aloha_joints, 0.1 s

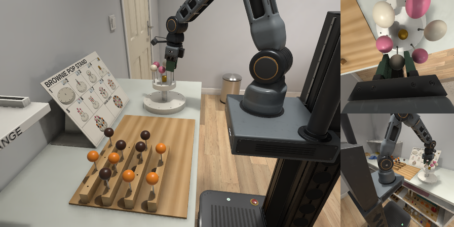R joints 31 17 115 4 40 -27, 432 -213 214, 15 -4 -99, -12 -99 2, 33. Torso joints 593. Base. Camera 295 760 539, 13 -85 -50, -99 -14 -1
[0.540, 0.294, 1.999, 0.068, 0.704, -0.472, 0.35, 0.593, 0.000, 0.000, 0.000]

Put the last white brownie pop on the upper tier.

[0.546, 0.297, 2.015, 0.085, 0.677, -0.491, 0.31, 0.593, 0.000, 0.000, 0.000]
